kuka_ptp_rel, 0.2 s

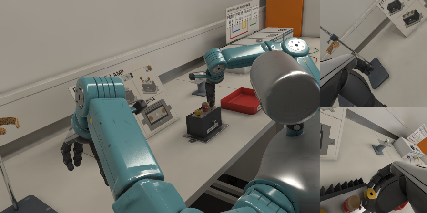R joints 150 41 -114 102 85 -101 106, 571 -285 110, 1 1 -100, 58 -82 0, 24, tips 15 27 124, 24 66 125, 6 66 125. L joints 38 119 18 107 117 -82 23, 429 398 232, 0 0 -100, -100 0 0, 96, tips 15 12 123, 21 -106 124, 4 -106 125. Torso joints 140. Base. Camera -86 704 603, 64 -67 -39, -75 -65 -10

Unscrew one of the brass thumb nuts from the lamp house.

R: PTP_REL {A1 -0.23, A2 -8.50, A3 -4.65, A4 -11.16, A5 9.25, A6 -7.51, A7 17.31}
R: GRIP(8.9)
R: SET_thumb({thumb_x 0.9, thumb_y 13.1, thumb_z -2.9})
R: SET_index({index_x -1.2, index_y -6.6, index_z -1.0})
R: SET_middle({middle_x -0.7, middle_y -6.6, middle_z -2.1})
L: PTP_REL {A1 0.22, A2 0.14, A3 0.17, A4 -0.18, A5 0.21, A6 -0.25, A7 -0.07}
SET_torso({t1 -1.6})
